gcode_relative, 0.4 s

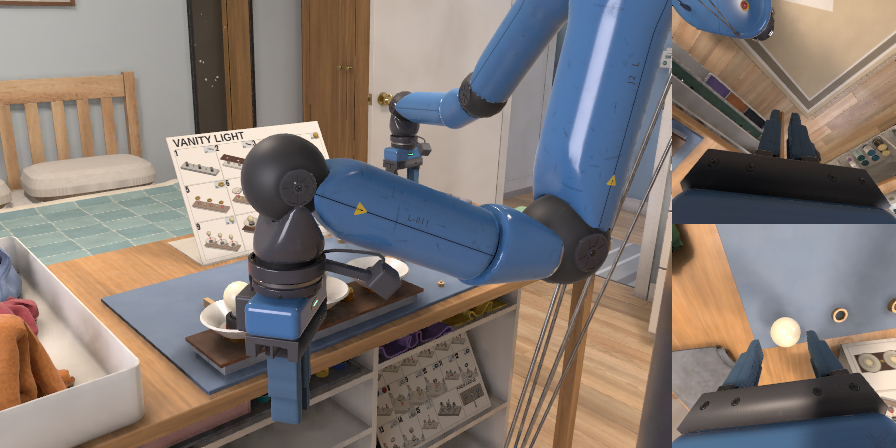R 416 -649 893, 0 0 -100, 59 81 0, 62. L 370 420 967, 0 0 -100, 0 100 0, 14. Base. Camera 199 927 1319, 23 -92 -31, -97 -24 0

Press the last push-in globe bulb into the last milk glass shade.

T1 G91 G1 X-1.2 Y4.2 Z-37.4
